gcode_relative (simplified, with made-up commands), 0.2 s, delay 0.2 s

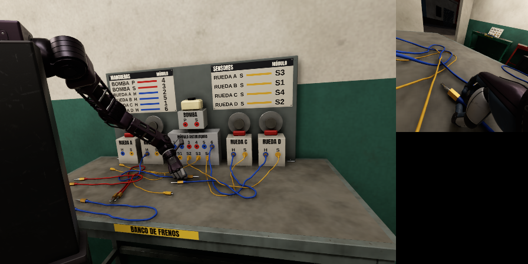R 182 -534 3, -14 -43 -89, -95 30 1, 12, tips 14 22 91, 15 57 91, 5 36 62, -9 34 55, -18 33 50. Base. Camera -688 -199 423, 88 -41 -22, -44 -90 -7

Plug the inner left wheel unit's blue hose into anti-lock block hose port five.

G91 G1 X0.0 Y-0.1 Z0.3 A0.7 B0.1 C-2.5 S12.4
